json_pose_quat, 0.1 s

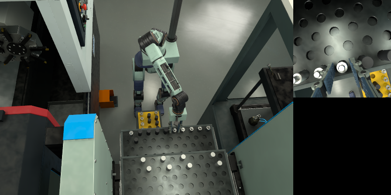R 652 20 310, 26 -1 -97, -5 -100 0, 38. Base. Camera 1144 -276 1723, -46 10 -88, 13 99 4
{"arm": {"position": [0.652, 0.020, 0.310], "rotation": [0.003, 0.991, -0.023, 0.130], "gripper": 0.038}, "base": [0.000, 0.000, 0.000]}

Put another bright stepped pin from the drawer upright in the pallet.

{"arm": {"rotation": [0.004, 0.991, -0.023, 0.131], "gripper": 0.014}}
